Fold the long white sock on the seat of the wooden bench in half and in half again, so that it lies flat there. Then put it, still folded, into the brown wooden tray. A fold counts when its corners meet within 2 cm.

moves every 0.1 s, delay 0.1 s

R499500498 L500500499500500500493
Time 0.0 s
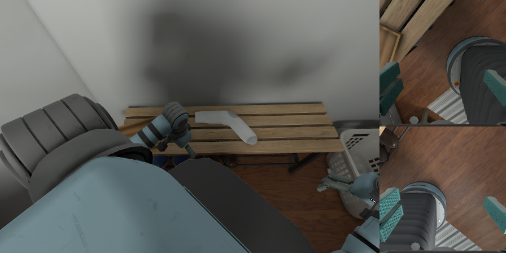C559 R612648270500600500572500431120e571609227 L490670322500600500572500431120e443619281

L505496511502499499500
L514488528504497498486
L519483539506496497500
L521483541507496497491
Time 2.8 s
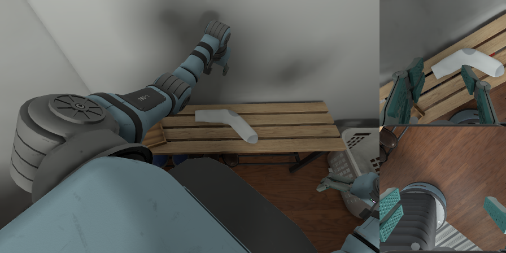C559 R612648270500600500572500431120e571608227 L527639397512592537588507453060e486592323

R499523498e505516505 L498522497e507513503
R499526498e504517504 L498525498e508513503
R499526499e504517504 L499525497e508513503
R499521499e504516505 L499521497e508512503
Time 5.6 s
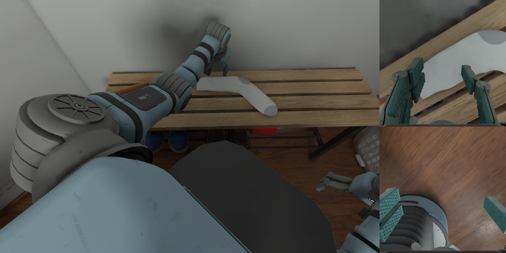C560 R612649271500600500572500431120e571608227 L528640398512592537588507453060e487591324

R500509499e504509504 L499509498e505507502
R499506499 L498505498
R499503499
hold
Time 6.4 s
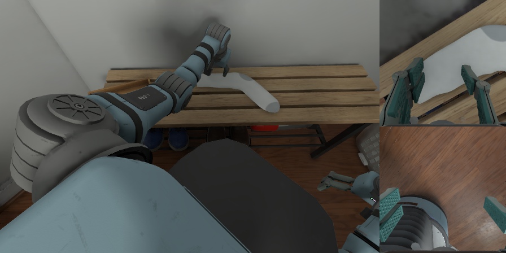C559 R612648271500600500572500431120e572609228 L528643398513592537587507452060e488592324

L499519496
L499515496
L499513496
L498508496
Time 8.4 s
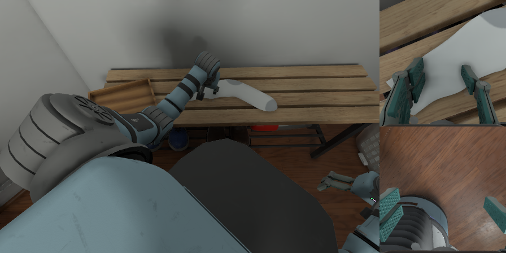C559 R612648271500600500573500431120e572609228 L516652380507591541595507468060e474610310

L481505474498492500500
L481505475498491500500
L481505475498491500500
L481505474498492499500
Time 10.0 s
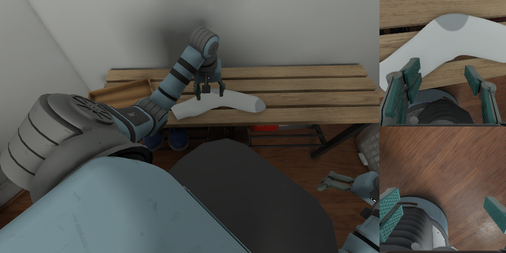C559 R612648271500600500572500431120e572609228 L519634362517598508598484492070e472605316

L505495499
L500499499500500498500
hold
hold
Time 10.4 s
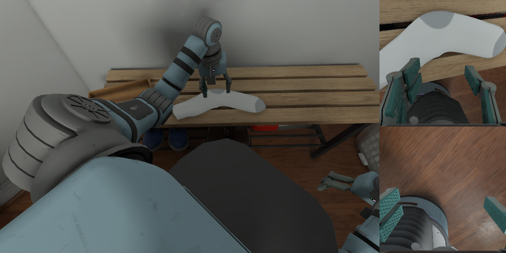C559 R612648271500600500573500431120e572609228 L523631362522597501597478493070e475602319

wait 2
L499500498
hold
L499501498
hold
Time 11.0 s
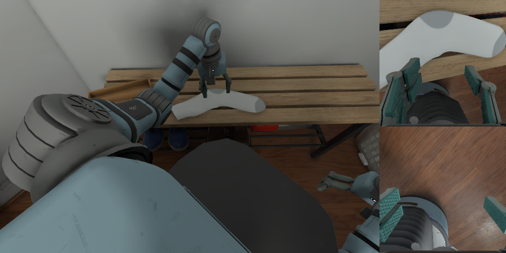C559 R612648271500600500572500431120e572609228 L523631362523597501597478493070e474602319

hold
hold
L502511507500500504500
L505522515500500508500
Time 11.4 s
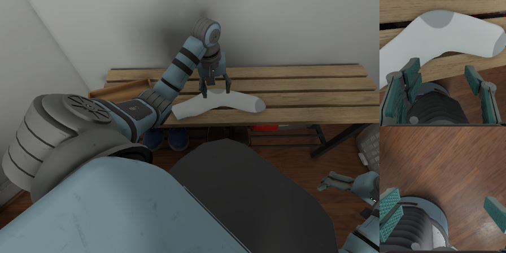C559 R612648271500600500573500431120e572609228 L523632362522598501597478493070e474603319

L506526516500500510500
L506525515501500510500
L505524515502500510500
L504522513502500509500
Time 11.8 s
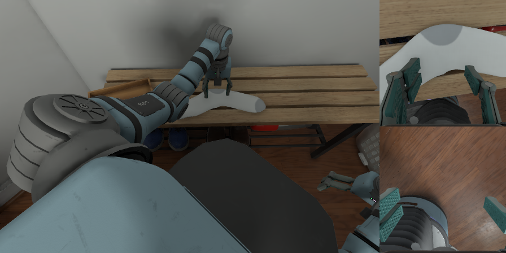C559 R612648271500600500573500431120e572609228 L526644370507600498599493493070e485597321

L502518506502500506500
L500515501
L499512499
L499510498502500500488
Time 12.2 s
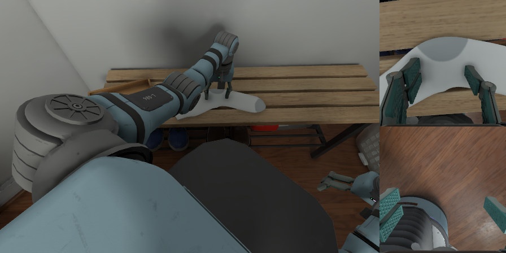C559 R612648271500600500573500431120e572609228 L527652374500600499600500492070e493591322

L498506497
L498504496501499500490
L498504495500499500490
L498504495500500500490
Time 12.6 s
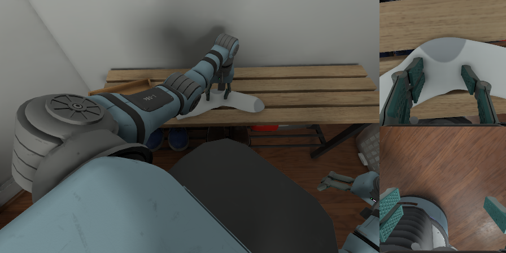C559 R612648271500600500572500431120e572609228 L528652374500600500600500493061e493591323

L498504495500500500490
L497504495499500500490
L497504494499500500490
L498505494500500500490
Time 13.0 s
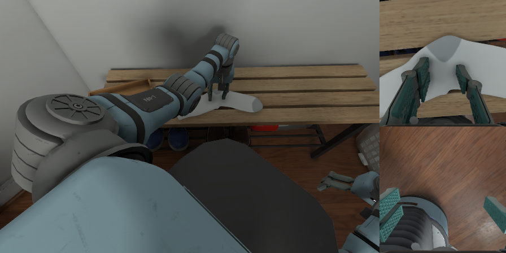C559 R612648271500600500572500431120e572609228 L528652373500600500600500493041e493592322

L498505494500500500490
L498505495499500500490
L497505495499500500490
L497505495500499500490
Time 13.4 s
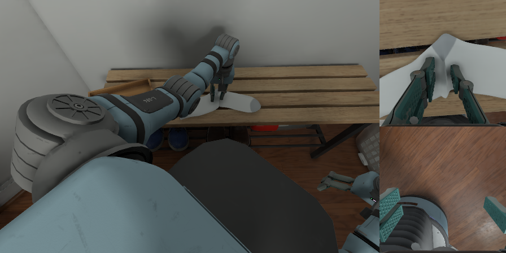C559 R612648271500600500572500431120e572609228 L528652373500600500600500492022e493593321

L498505495500499500490
L498503495500500500492
L498491496500500500494
L498477497501500500500
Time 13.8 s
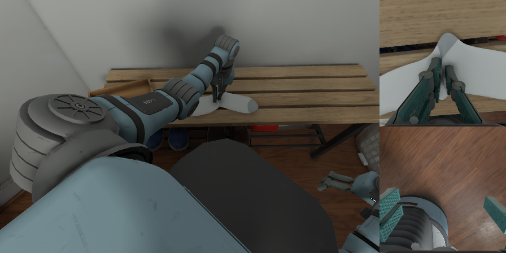C559 R612648271500600500572500431120e572609228 L528652372500600501600500493006e492594321

L500469498503500500500
L502467498505499500500
L505465496508499500500
L508464494512498500490
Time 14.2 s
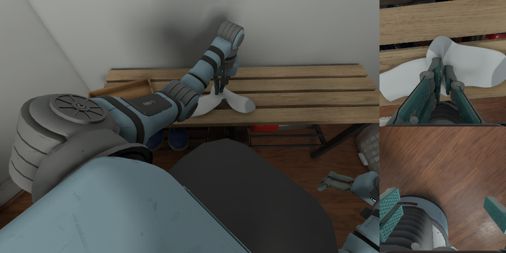C560 R612648271500600500573500431120e572609228 L528638371500600508600500493006e491595320

L509470494512497500500
L508476494511498500500
L507481495509498501500
L507480495510498501500
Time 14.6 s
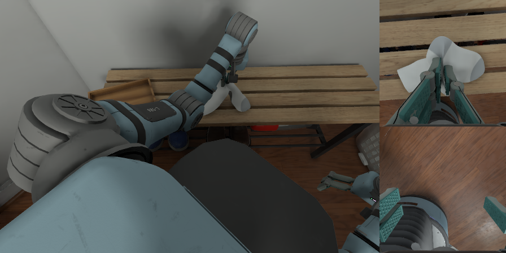C559 R612648271500600500573500431120e572609228 L532625369501597525600500496004e495598315

L510472494514497500500
L513464493517497500500
L515460492518496500500
L514463492517496500500
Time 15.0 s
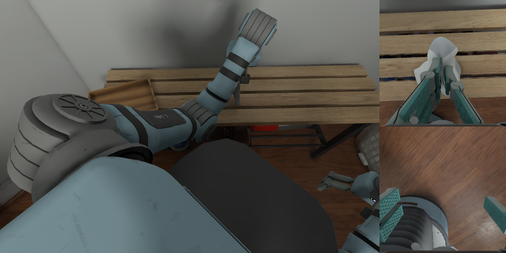C559 R612648271500600500572500431120e572609228 L537612367500589545600500500004e503599307

L508477495511498500500
L502492497
hold
hold
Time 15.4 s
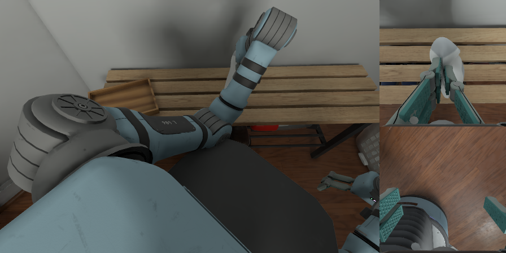C559 R612648271500600500573500431120e572609228 L540604365499583556600500502004e510598300

hold
hold
hold
L499500499500499500500
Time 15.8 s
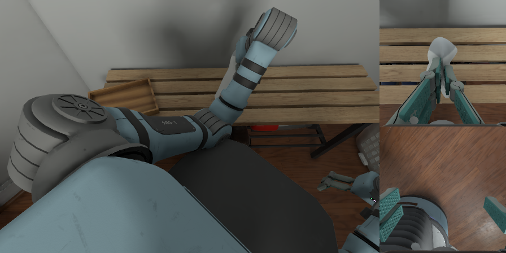C559 R612648271500600500572500431120e572609228 L540604365499583556600500502004e510598300

hold
hold
hold
hold
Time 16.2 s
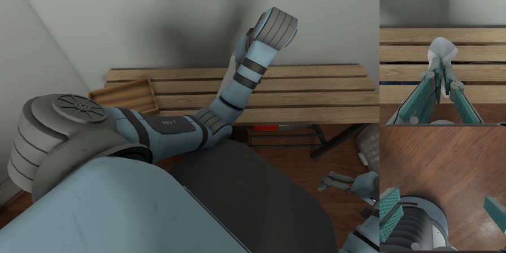C559 R612648271500600500572500431120e572609228 L540604366498583556600500503004e510598300

hold
hold
hold
hold
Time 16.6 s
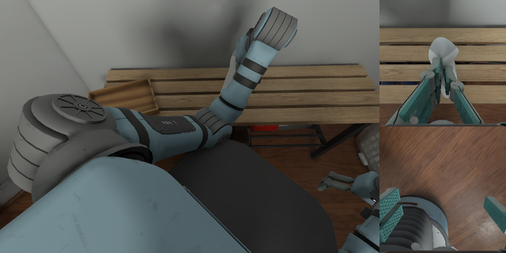C559 R612648271500600500572500431120e572609228 L540604366498583556600500503004e510598300

hold
hold
hold
hold
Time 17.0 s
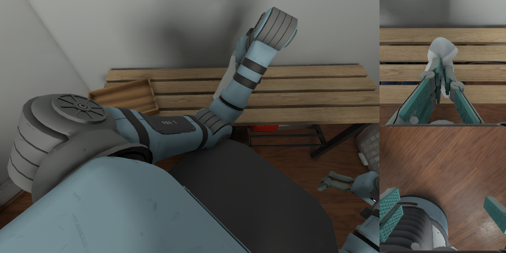C559 R612648271500600500572500431120e572609228 L540604366498583556600500503004e510598300

hold
hold
hold
hold
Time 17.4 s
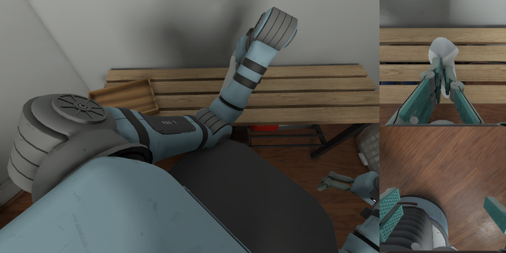C559 R612648271500600500572500431120e572609228 L540604366498583556600500503004e510598300

hold
hold
hold
hold
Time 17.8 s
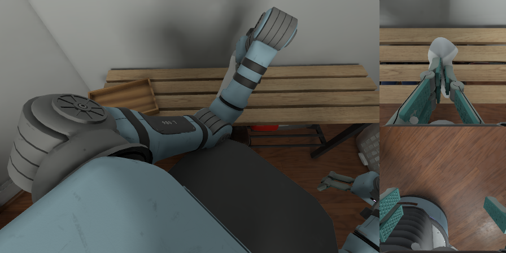C559 R612648271500600500572500431120e572609228 L540604366498583556600500503004e510598300

hold
hold
hold
hold
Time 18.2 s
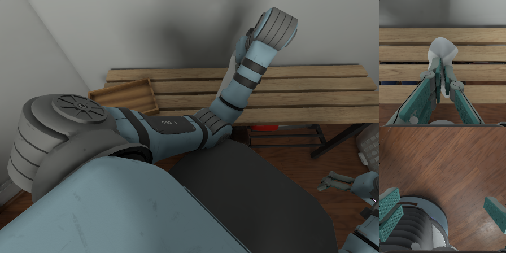C559 R612648271500600500572500431120e572609228 L540604366498583556600500503004e510598300

hold
hold
hold
hold
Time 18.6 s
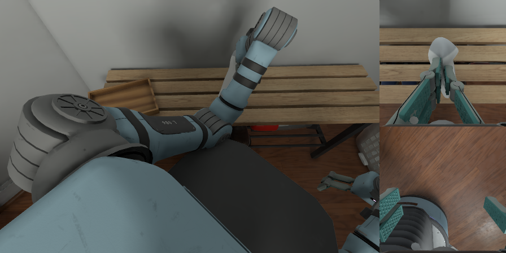C559 R612648271500600500572500431120e572609228 L540604366498583556600500503004e510598300

hold
hold
hold
hold
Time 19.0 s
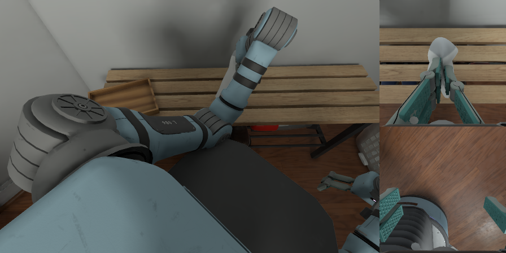C559 R612648271500600500572500431120e572609228 L540604366498583556600500503004e510598300

L488509498500499497500
L476519497499497493500
L471522497498496491500
L470523497496496491500
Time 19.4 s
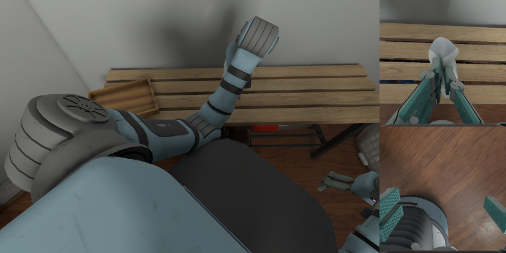C560 R612648271500600500573500431120e572609228 L532610365504583555599491506004e501605301

L469524498494497489500
L469524499492497489500
L468526499489495492500
L468527499486494497500
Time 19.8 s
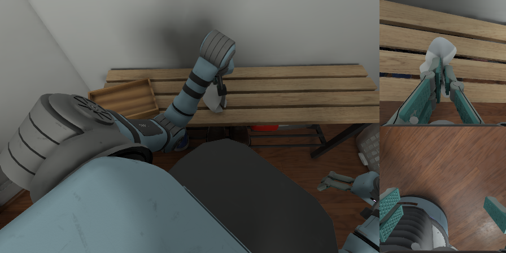C559 R612648271500600500572500431120e572609228 L521619364513586549597479512004e483611306

L468527500485494499500
L468526500486493499500
L467526500486493499500
L468526500486493499500
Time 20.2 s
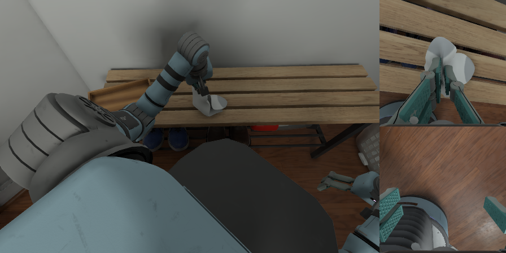C560 R612648271500600500573500431120e572609228 L507631364511595531595481525004e462609313

L469525501487493500500
L470523501489493500500
L471522500490493499500
L474519499491495499500
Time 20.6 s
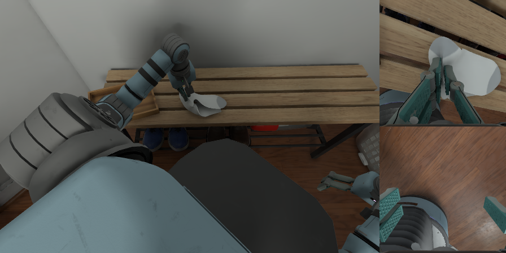C560 R612648271500600500573500431120e572609228 L494642365510599513591486538004e448604316

L489498499495501500500
L505477500499508501500
L516472501501512502500
L521476500503513502500
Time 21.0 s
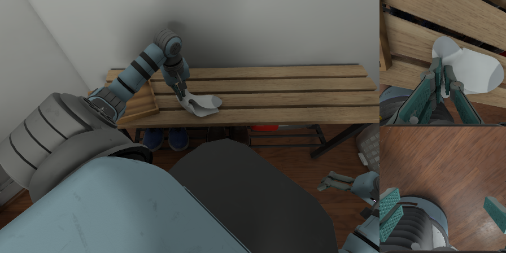C559 R612648271500600500572500431120e572609228 L492639365510599506593488534004e444600318

L525484500506514502500
L529491501507514502500
L532497501507514503500
L532501500506514504500
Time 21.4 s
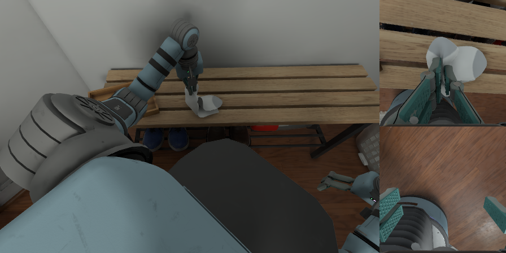C559 R612648271500600500572500431120e572609228 L503633366509599511599490513004e458602320

L530505500504512506500
L527508500503510507500
L518505499502507504500
hold
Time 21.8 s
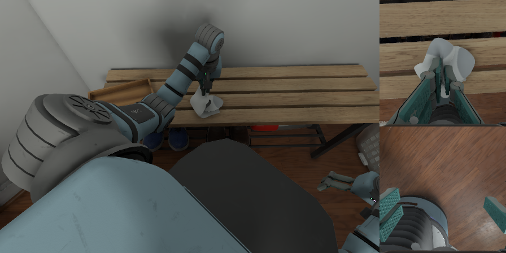C560 R612648271500600500572500431120e572609228 L516636367502599514600498497004e476604317

L501499499501501500500
L499500499
hold
L497500499500499499500
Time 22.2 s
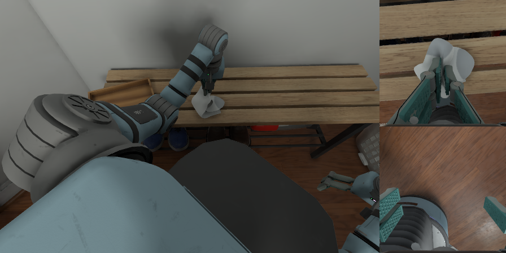C560 R612648271500600500572500431120e572609228 L516636367502599515600499495004e479604316

L484497498499494496500
L471495497497490493500
L466497497494488494500
L466500497491486496500
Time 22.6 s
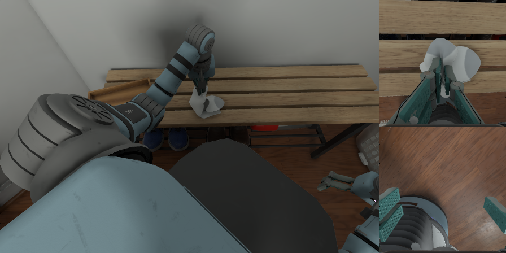C559 R612648271500600500573500431120e572609228 L509634366507599513600492506004e469605317

L469505497490485499500
L471509498492486501500
L473514498494486502500
L477518498496487503500
